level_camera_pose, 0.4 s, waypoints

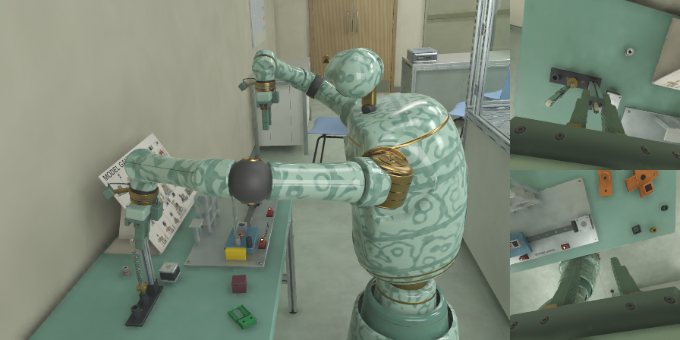R 11 413 1449, -2 100 0, 18 0 98, 50. L -329 548 933, -21 98 3, 15 0 99, 19. Base. Camera 704, -3 37 93, 100 8 0
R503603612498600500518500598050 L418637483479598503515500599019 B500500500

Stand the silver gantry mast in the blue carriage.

R505619621481598512552500585052 L420628486479598504521500598010
